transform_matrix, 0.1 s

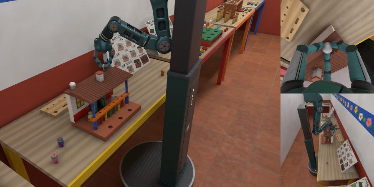R 308 93 238, 1 0 -100, -97 -23 -1, 26, tips 0 -21 153, 19 11 153, -18 11 153. Base. Camera -396 1035 774, 39 -76 -53, -89 -46 0
matrix: 0.227 -0.974 0.008 0.308 -0.974 -0.227 0.003 0.093 -0.002 -0.009 -1.000 0.238; gripper: 0.026; thumb: 0.000 -0.021 0.153; index: 0.019 0.011 0.153; middle: -0.018 0.011 0.153
base: 0.000 0.000 0.000

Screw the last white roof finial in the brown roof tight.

matrix: 0.225 -0.974 0.007 0.308 -0.974 -0.225 0.003 0.093 -0.002 -0.008 -1.000 0.238; gripper: 0.010; thumb: 0.000 -0.020 0.152; index: 0.019 0.011 0.152; middle: -0.015 0.009 0.153
